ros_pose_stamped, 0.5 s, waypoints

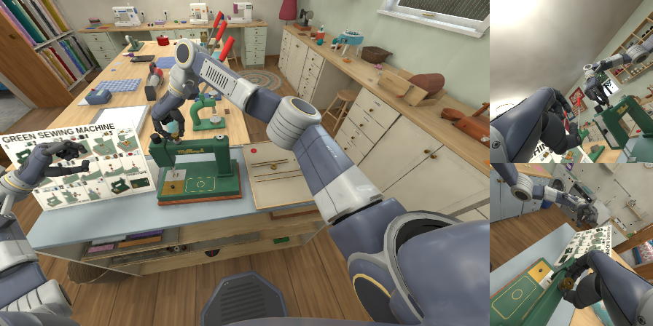R 566 132 272, -1 0 -100, -12 99 0, 18, tips 15 27 124, 24 60 125, 6 60 125, -9 40 58, -21 40 53. L 515 364 273, 46 -79 -41, -23 34 -91, 12, tips 17 -28 106, 17 -66 108, 6 -43 74, -10 -40 66, -21 -39 59. Base. Head -11 50. Camera 110 -13 623, 63 -13 -77, -20 -98 0
right_pose: {position: {x: 0.5664, y: 0.1324, z: 0.2717}, orientation: {x: 0.062, y: -0.998, z: 0.001, w: 0.003}}
right_gripper: {position: 0.0177}
right_thumb: {thumb_x: 0.0151, thumb_y: 0.0271, thumb_z: 0.1244}
right_index: {index_x: 0.0237, index_y: 0.0601, index_z: 0.1253}
right_middle: {middle_x: 0.0056, middle_y: 0.0595, middle_z: 0.1255}
right_ring: {ring_x: -0.0094, ring_y: 0.0399, ring_z: 0.0583}
right_little: {little_x: -0.0209, little_y: 0.0398, little_z: 0.0531}
left_pose: {position: {x: 0.5152, y: 0.3644, z: 0.2725}, orientation: {x: -0.229, y: 0.807, z: -0.527, w: 0.136}}
left_gripper: {position: 0.0118}
left_thumb: {thumb_x: 0.0174, thumb_y: -0.0278, thumb_z: 0.1061}
left_index: {index_x: 0.0175, index_y: -0.0659, index_z: 0.1078}
left_middle: {middle_x: 0.0064, middle_y: -0.0434, middle_z: 0.0738}
left_ring: {ring_x: -0.0098, ring_y: -0.0404, ring_z: 0.0662}
left_little: {little_x: -0.0214, little_y: -0.0393, little_z: 0.0592}
base: {forward: 0.0000, left: 0.0000, turn_left: 0.000}
head: {pan: -0.200, tilt: 0.869}

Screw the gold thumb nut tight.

right_pose: {position: {x: 0.5668, y: 0.1315, z: 0.2720}, orientation: {x: -0.116, y: -0.993, z: 0.001, w: 0.000}}
right_gripper: {position: 0.0026}
right_thumb: {thumb_x: 0.0166, thumb_y: 0.0475, thumb_z: 0.1172}
right_index: {index_x: 0.0217, index_y: 0.0492, index_z: 0.1213}
right_middle: {middle_x: 0.0058, middle_y: 0.0479, middle_z: 0.1195}
right_ring: {ring_x: -0.0100, ring_y: 0.0426, ring_z: 0.0558}
right_little: {little_x: -0.0209, little_y: 0.0408, little_z: 0.0511}
left_pose: {position: {x: 0.5152, y: 0.3642, z: 0.2726}, orientation: {x: -0.229, y: 0.807, z: -0.526, w: 0.136}}
left_thumb: {thumb_x: 0.0170, thumb_y: -0.0277, thumb_z: 0.1060}
left_index: {index_x: 0.0175, index_y: -0.0658, index_z: 0.1078}
left_middle: {middle_x: 0.0063, middle_y: -0.0439, middle_z: 0.0731}
left_ring: {ring_x: -0.0098, ring_y: -0.0404, ring_z: 0.0663}
left_little: {little_x: -0.0212, little_y: -0.0393, little_z: 0.0586}
base: {forward: -0.0002, left: -0.0002, turn_left: 0.000}
